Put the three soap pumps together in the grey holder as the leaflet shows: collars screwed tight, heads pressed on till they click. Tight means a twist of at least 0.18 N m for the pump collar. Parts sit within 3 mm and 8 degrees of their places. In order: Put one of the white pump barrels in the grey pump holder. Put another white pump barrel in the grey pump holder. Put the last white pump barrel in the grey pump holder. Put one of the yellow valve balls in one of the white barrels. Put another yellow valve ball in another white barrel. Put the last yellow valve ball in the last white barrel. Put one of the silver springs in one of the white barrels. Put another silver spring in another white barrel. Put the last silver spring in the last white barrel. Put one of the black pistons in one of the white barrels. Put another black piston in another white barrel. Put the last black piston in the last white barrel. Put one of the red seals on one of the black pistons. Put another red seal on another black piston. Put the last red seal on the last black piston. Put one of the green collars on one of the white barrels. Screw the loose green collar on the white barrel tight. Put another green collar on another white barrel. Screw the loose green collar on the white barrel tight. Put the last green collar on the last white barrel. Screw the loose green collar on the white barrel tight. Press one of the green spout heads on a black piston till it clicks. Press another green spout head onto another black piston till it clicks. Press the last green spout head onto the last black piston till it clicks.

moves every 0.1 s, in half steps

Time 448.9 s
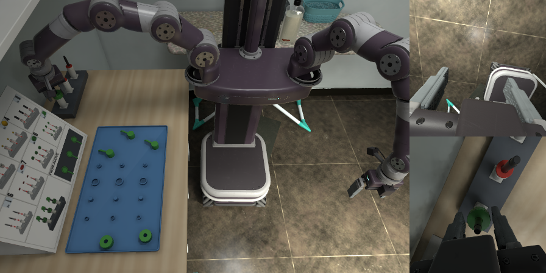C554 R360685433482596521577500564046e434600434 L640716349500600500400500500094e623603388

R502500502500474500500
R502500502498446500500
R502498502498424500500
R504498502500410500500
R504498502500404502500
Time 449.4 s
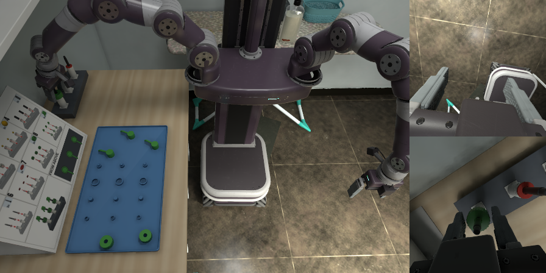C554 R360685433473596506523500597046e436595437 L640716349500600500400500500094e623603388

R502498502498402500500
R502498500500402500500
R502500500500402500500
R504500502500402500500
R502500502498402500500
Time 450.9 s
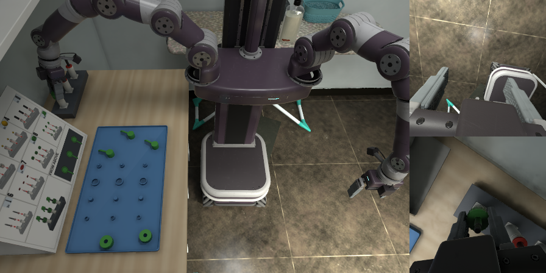C554 R360685432479596482434499576034e434597446 L640716349500600500400500500094e623603388

R502500502498580498500
R502500502498582500500
R504500502498582500500
R504500502498582500500
R502500502498582500500
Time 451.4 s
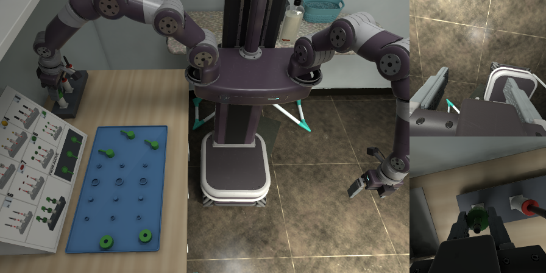C554 R360685433472596500499499600034e437594440 L640716349500600500400500500094e623603388

R502500502498582500500
R502500502498582500500
R502500502498580500500
R502500500498570502500
R502498502498556502514
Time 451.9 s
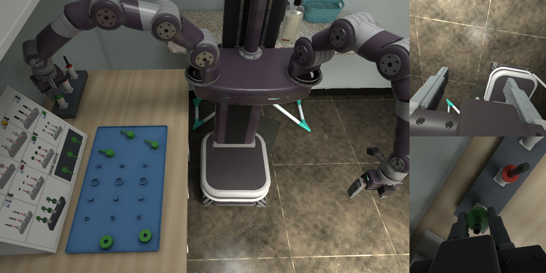C554 R360685433481596520571499571035e434598434 L640716349500600500400500500094e623603388

R502498502498532502511
hold
R504500502
R504500502498496500500
R504500502500472500500
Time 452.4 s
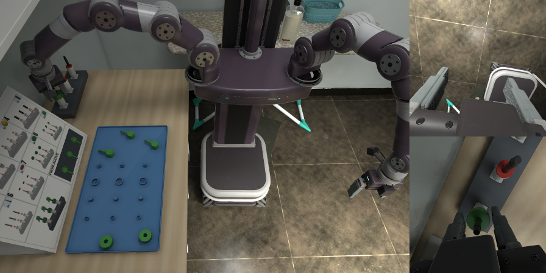C554 R360685433482596520574500567045e434600434 L640716349500600500400500500094e623603388

R502498502500446500500
R502496502500424500500
R502498502498410500500
R502500500498404500500
R502500500500402500500
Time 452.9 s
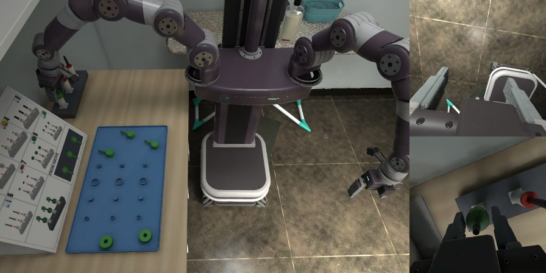C554 R360685433473596501505500600045e437594439 L640716349500600500400500500094e623603388

R502498500500402500500
R504498502500402500500
R504500502500400500500
R504500502498402500500
R504500500498416502500
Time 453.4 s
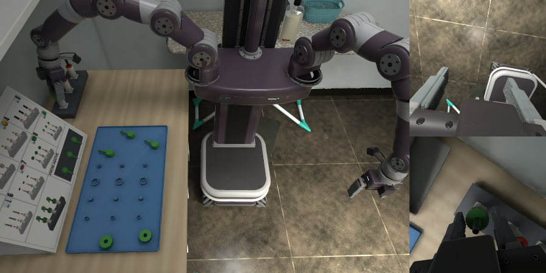C554 R360685432483596479424500564045e434597446 L640716349500600500400500500094e623603388

R504500502500434502483
R504498502500462500500
R502498502
hold
R502498502500500502494
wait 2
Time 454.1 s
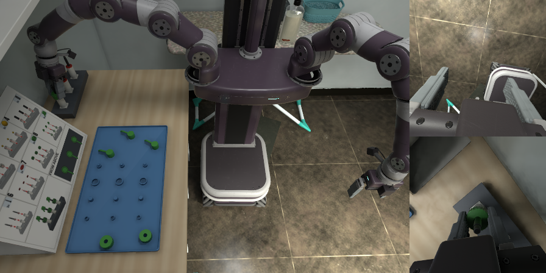C554 R361685432488596475410500544034e432601447 L640716349500600500400500500094e623603388

R502498502500524500500
R502498502500548500500
R502498502500564502500
R502500502500576502500
R502500502500582500500
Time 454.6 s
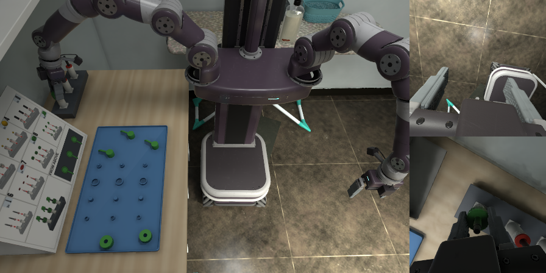C554 R361685432478596484440500580034e435596445 L640716349500600500400500500094e623603388

R500498504498582500500
R500498504498582500500
R502498502500582500500
R502500502500582500500
R502500502500582502500
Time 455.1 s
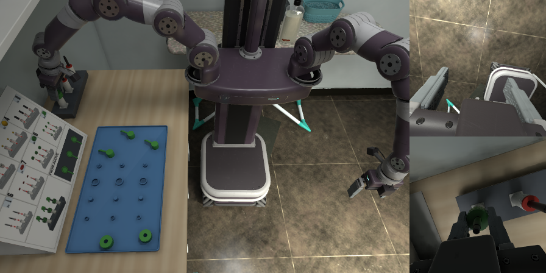C554 R360685433473596504515500599034e437595439 L640716349500600500400500500094e623603388

R502500502500582502500
R502500502500580500500
R502500502498570500500
R502500502498556502514
R504498502500532502512
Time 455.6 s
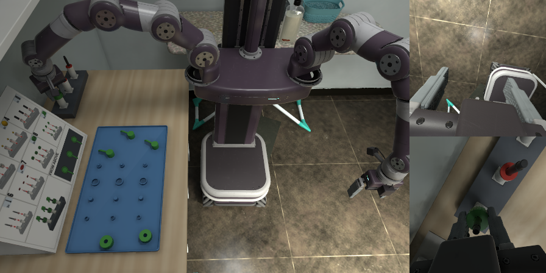C554 R360685433481596520571499570034e434600434 L640716349500600500400500500094e623603388

hold
hold
R502500504498496500500
R502500502498474500500
R502500502500446500500
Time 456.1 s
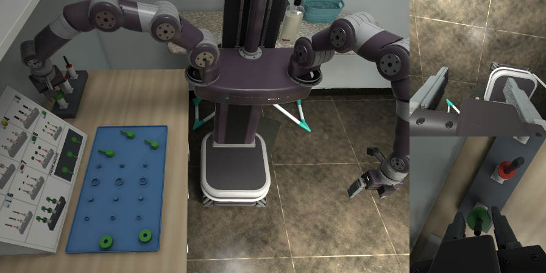C554 R360686433481596519571500570046e434599434 L640716349500600500400500500094e623603388

R504498502500422500500
R504498502498408500500
R502498502498404502500
R502500502500402500500
R502500500500402500500
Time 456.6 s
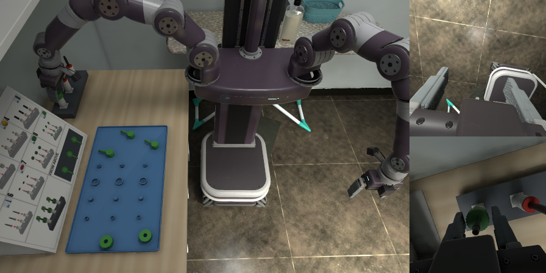C554 R360685433473596499495500600046e437594441 L640716349500600500400500500094e623603388

R502500500500402500500
R504498502500402500500
R504498502500404500500
R504500500498416500500
R504500502498434502482
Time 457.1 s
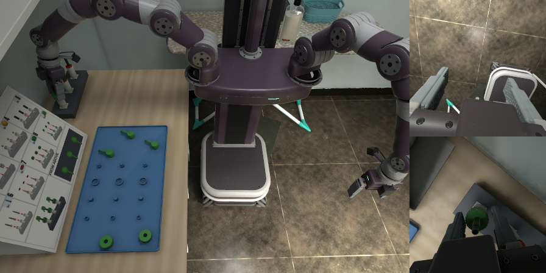C554 R360685432484596478419500559046e433599447 L640716349500600500400500500094e623603388

R504500502500462502500
hold
R502498502500498500500
R502498502500504500493
R502498504500524500500
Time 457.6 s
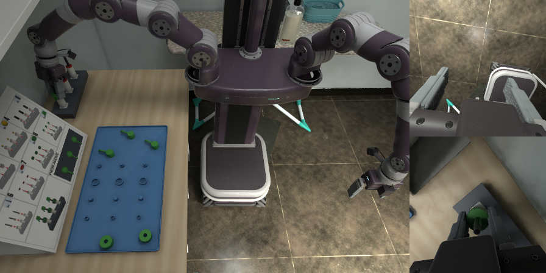C554 R360686432488596475411501546034e432601447 L640716349500600500400500500094e623603388

R502498502500544502500
R502498502500564502500
R502500504500576500500
R502500504500580500500
R502498502500582500500
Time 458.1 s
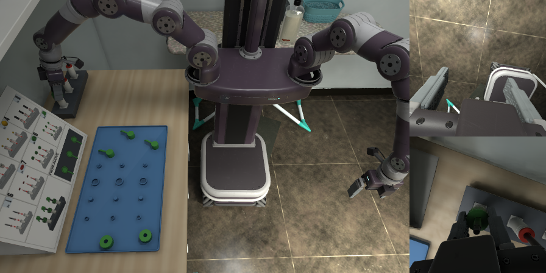C554 R360686433476596485447500585034e436595444 L640716349500600500400500500094e623603388

R502498502500582500500
R502498504498582500500
R502498504498582500500
R502500502500582500500
R502500502500584500500
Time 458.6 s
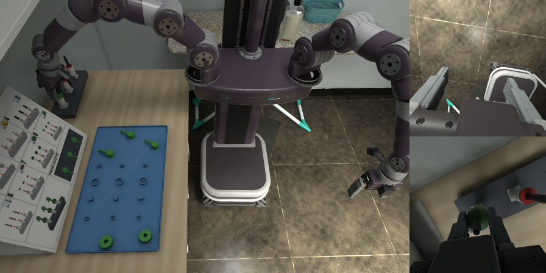C554 R360686433474596508529500596034e436595438 L640716349500600500400500500094e623603388

R504500502500582502500
R504500502498570502500
R502500502498556502514
R502500502498532502511
hold
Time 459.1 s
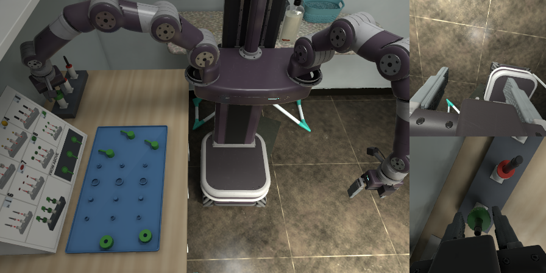C554 R360686433482596521577500564045e433600434 L640716349500600500400500500094e623603388

hold
R504498502500496500500
R504498502500474500500
R502500500500446500500
R502498502500422500500
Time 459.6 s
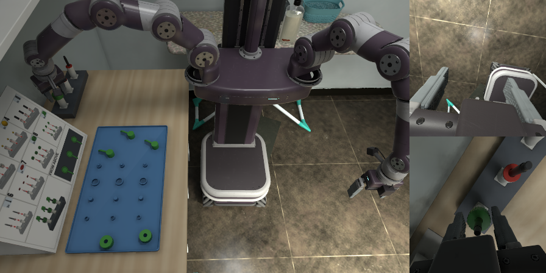C554 R360686433479596518567500574045e435598435 L640716349500600500400500500094e623603388

R502498502500408500500
R502498502498404500500
R504500502498404500500
R504500500500402500500
R502498500500402500500
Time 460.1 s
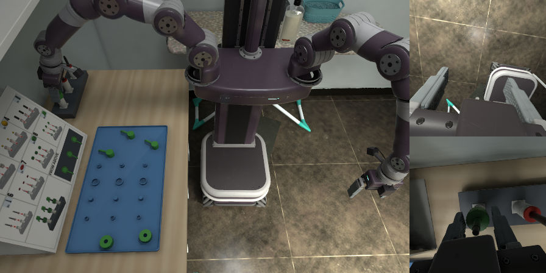C554 R360686433473596496486500599045e437594442 L640716349500600500400500500094e623603388

R502498502500402500500
R504500502500404500500
R504500502500416500500
R502500502498432502483
R504500500498462500500
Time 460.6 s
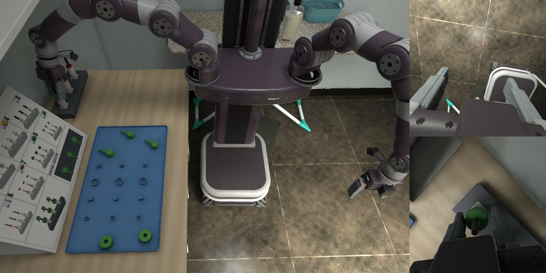C554 R360686432487596476413500549033e432600447 L640716349500600500400500500094e623603388

R504500502500488500500
hold
R502500502500500502494
hold
hold
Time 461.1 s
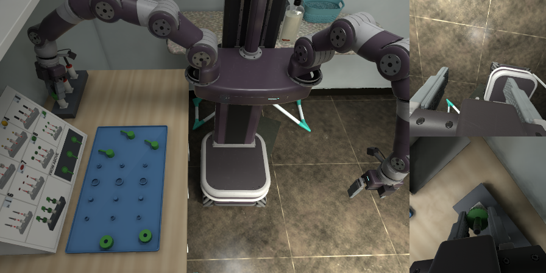C554 R360686432488596475410500544034e432601447 L640716349500600500400500500094e623603388

R502500502500524500500
R502500502500548500500
R502500502500564500500
R502500504500576500500
R502500504500582500500
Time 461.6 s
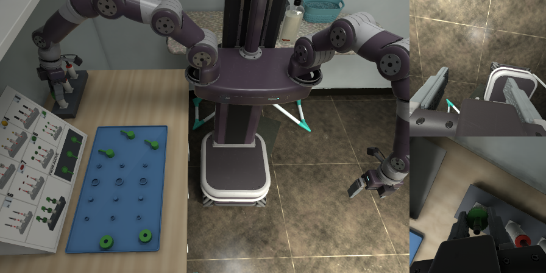C554 R360686432478596484440500580034e435596445 L640716349500600500400500500094e623603388

R502500502500582500500
R502500502498582500500
R502500502498582500500
R502500502498582500500
R502500502498582500500
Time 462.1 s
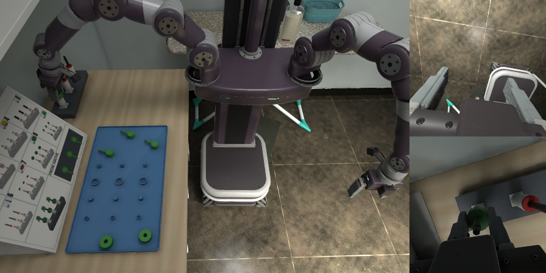C554 R360686433473596504515500599034e437595439 L640716349500600500400500500094e623603388

R502500502498582500500
R502500502498580500500
R502500502498570502500
R502500502498556502514
R502500502498532502512
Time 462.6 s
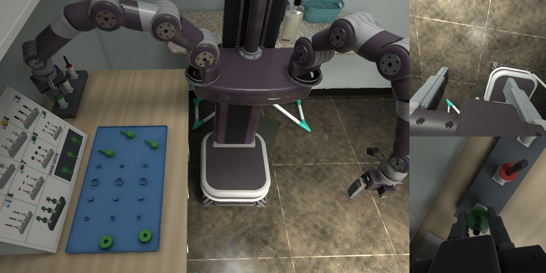C554 R360686433482596521574500567047e434600434 L640716349500600500400500500094e623603388

hold
R504498502500502500500
R504498502500496500500
R504500500500472500500
R502500502498446500500
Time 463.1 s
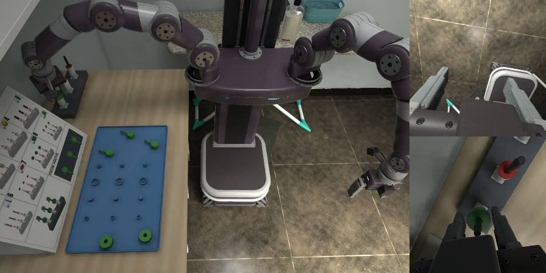C554 R360686433481596520571500570046e434599434 L640716349500600500400500500094e623603388

R502498502498424500500
R502498502500410500500
R502498500500404500500
R502498500500402500500
R502498502498402500500
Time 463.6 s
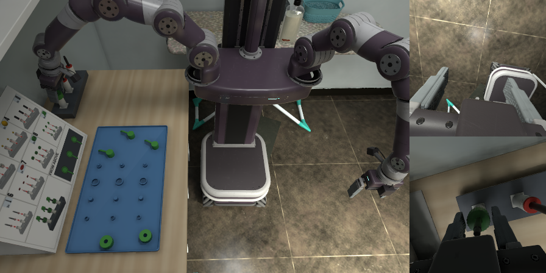C554 R360686432473596499495500600046e437595440 L640716349500600500400500500094e623603388

R504498502498402500500
R504500502500402500500
R502500502500404502500
R504500500498416502500
R504500502500432500482
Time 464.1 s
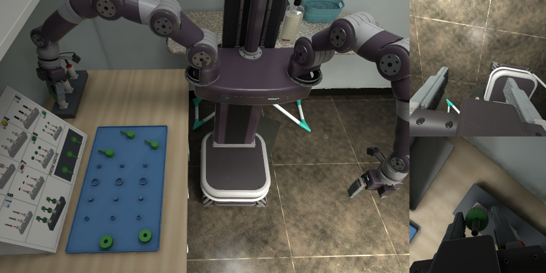C554 R360686432484596478420500559046e433599447 L640716349500600500400500500094e623603388

R504500502500462500500
R502500502500488500500
hold
R502500502500504502493
R502500502500524502500
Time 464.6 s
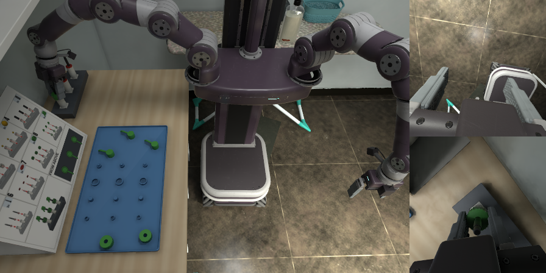C554 R360686432488596475411500546034e432601447 L640716349500600500400500500094e623603388

R502500502500546500500
R502500502500564500500
R502500502500576500500
R502500504500580500500
R502500504498582500500
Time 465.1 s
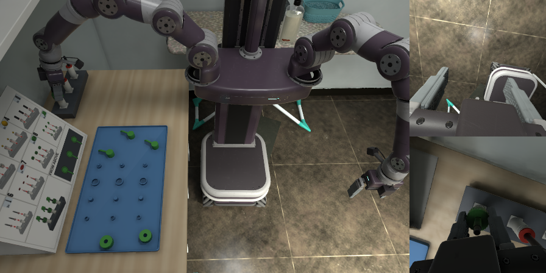C554 R360686433475596488454500589034e436595444 L640716349500600500400500500094e623603388

R502500502498582500500
R502500502498582500500
R502500502498582500500
R502500502498582500500
R502500502498582500500
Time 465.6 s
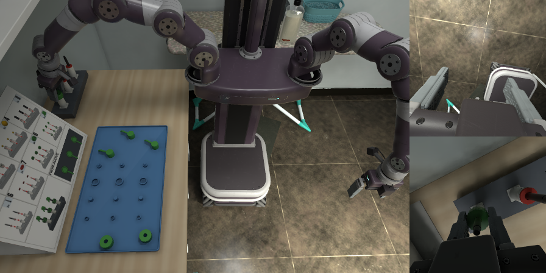C554 R360686433473596506522500598034e436595438 L640716349500600500400500500094e623603388

R502500502498580500500
R502500502500570502500
R502500502500556502514
R502500502498532502511
R502500500498512502500
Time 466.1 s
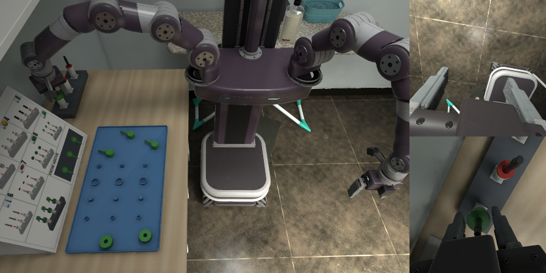C554 R360686433483596521576499564045e433600434 L640716349500600500400500500094e623603388

R502498502
R502498502498494502500
R504498502498472500500
R504500502500446500500
R502500502500424500500
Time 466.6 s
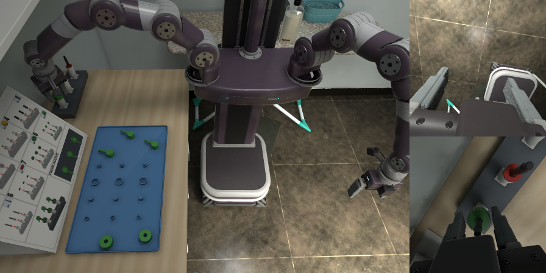C554 R360686433478596517562500579045e435598435 L640716349500600500400500500094e623603388

R502498502500410500500
R502498500500404500500
R502498500500402500500
R502498502498402500500
R504498502498402500500
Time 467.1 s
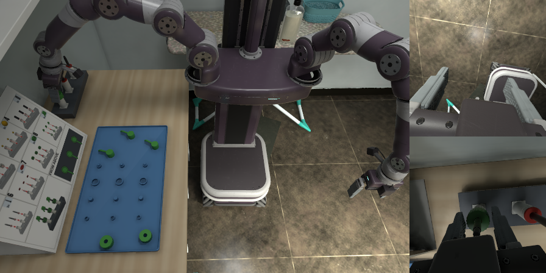C554 R360686433473596494477500597045e436595442 L640716349500600500400500500094e623603388

R504500502500402500500
R502500502500404502500
R504500500500414500500
R504500502500432500483
R504500502498462500500
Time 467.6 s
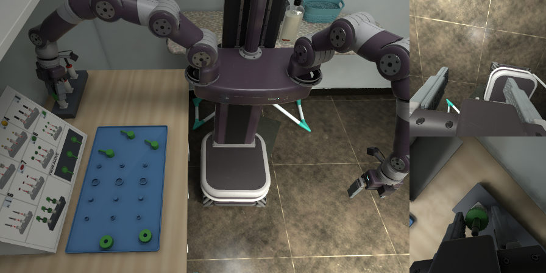C554 R360686432487596476413500549034e432601447 L640716349500600500400500500094e623603388

hold
hold
R504500502500500502493
R504500502500500502504
hold
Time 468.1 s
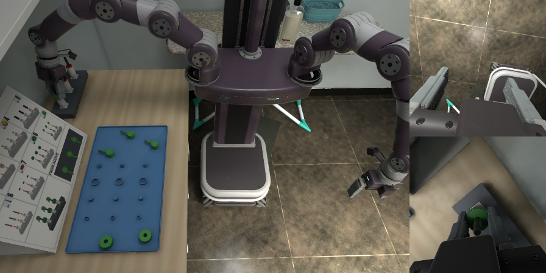C554 R360686432487596475410500545034e432601448 L640716349500600500400500500094e623603388

hold
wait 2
R502500502500524500500
R502500502500548498500
R502500502500564500500
R502500502500576500500
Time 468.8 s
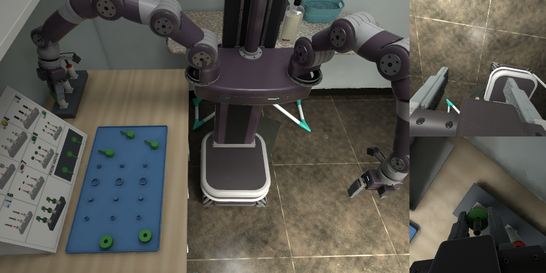C554 R360686433480596480429500570034e434598446 L640716349500600500400500500094e623603388

R502500502500580500500
R502500504498582500500
R502500504498582500500
R502500502498582498500
R502500502500582500500
